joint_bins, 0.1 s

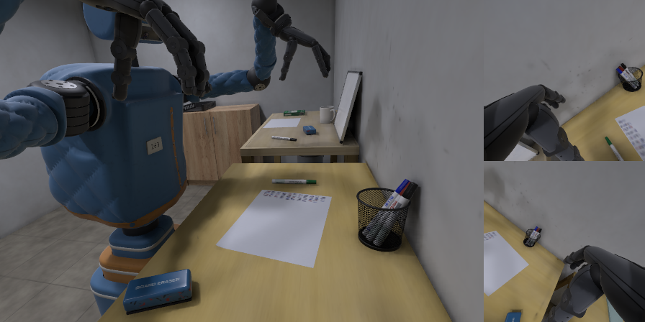R joints 80 70 -14 124 86 -115 41, 424 -381 1096, 0 0 -100, 100 0 0, 96, tips 17 -13 122, 29 106 124, 6 107 125, -18 107 121. L joints 100 20 -48 97 54 -116 55, 587 111 1087, 0 0 -100, -100 0 0, 96, tips 17 13 122, 29 -106 123, 6 -107 125, -18 -107 121. Torso joints 230. Camera 616 -682 1100, -27 91 -32, 96 26 -9

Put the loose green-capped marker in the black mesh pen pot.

127 128 128 128 128 128 128 255 128 128 128 128 128 128 128 128 128 128 128 128 128 128 128 128 128 128 128 255 128 128 128 128 128 128 128 128 128 128 129 128 128
